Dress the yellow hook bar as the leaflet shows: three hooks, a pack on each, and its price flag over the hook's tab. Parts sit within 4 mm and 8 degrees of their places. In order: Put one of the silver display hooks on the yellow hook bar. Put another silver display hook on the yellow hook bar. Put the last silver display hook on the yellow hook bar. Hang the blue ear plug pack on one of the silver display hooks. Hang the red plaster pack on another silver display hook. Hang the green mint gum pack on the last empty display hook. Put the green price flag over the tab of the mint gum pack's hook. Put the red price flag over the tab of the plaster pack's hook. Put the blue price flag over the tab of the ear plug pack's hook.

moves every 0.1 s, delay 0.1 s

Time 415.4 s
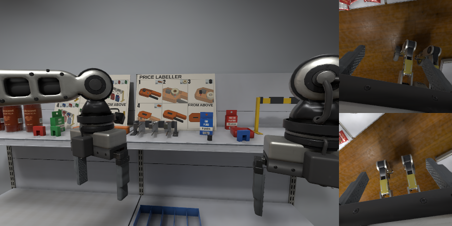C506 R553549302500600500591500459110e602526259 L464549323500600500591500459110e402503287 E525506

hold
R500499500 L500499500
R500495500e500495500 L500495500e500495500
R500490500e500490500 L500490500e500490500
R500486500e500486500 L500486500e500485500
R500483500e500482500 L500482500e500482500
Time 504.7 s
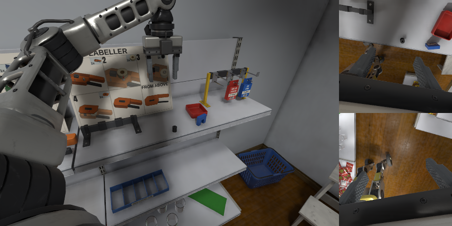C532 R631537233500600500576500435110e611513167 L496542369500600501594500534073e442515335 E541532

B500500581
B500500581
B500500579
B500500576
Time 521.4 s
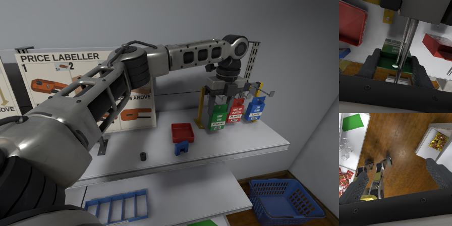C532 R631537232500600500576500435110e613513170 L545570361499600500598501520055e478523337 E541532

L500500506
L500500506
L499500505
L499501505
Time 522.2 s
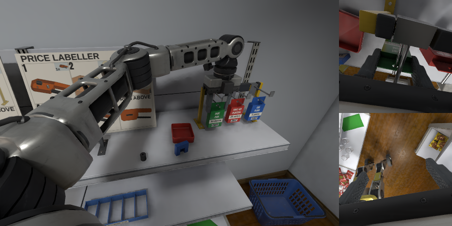C532 R631537232500600500576500435110e613513170 L544571366499600500598501521055e479524337 E541532

L499499505
L499500505
L499501505
L499501504
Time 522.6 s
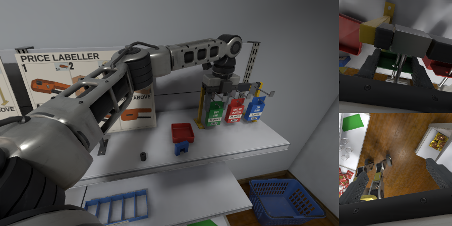C532 R631537232500600500576500435110e613513170 L544571368499600500598501521055e480524337 E541532

hold
L500500500
hold
hold
L500500500500500500514
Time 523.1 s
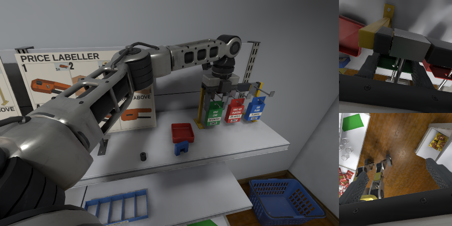C532 R631537232500600500576500435110e613513170 L544571369499600500598501520055e480524337 E541532

L499501500500500500513
hold
hold
L500494500
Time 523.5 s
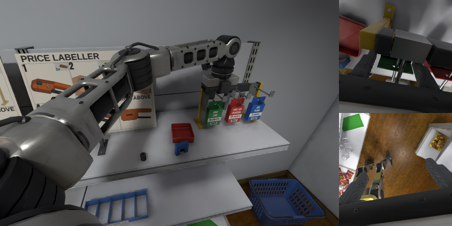C532 R631537232500600500576500435110e613513170 L544571369499600500598501521068e480524337 E541532

L499484500e501489498
L499472501
L499463502
L495460501500498500500
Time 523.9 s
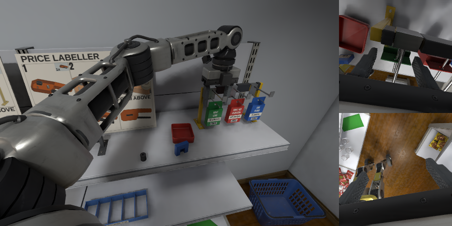C532 R631537232500600500576500435110e613513170 L543563369499600500598501521068e481521336 E541532

L487462500500495500500
L474469498500490500492
L463476495500485500500
L457485493500482500500e455493505
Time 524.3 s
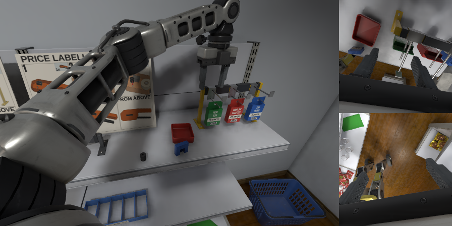C532 R631537232500600500576500435110e612513170 L535548369499600500595501531060e477514335 E541532

L459493494499482500500
L465506495499482500500
L473521497500482500500
L481528499500484500500
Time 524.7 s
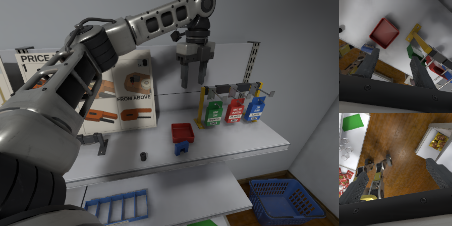C532 R631537232500600500576500435110e613513170 L519547366500600500583500555060e459514337 E541532

L488525500499489500500
L494517500499493501500
L498508500
hold
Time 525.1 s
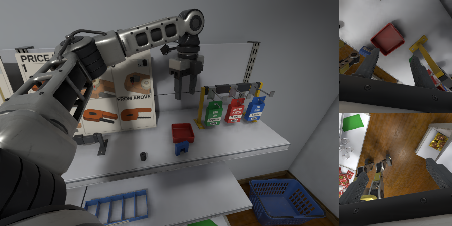C532 R631537232500600500576500435110e613513170 L515556366499600500574501567060e451519338 E541532

hold
B499500501
B490500510
B475499526
L497499498 B461499542
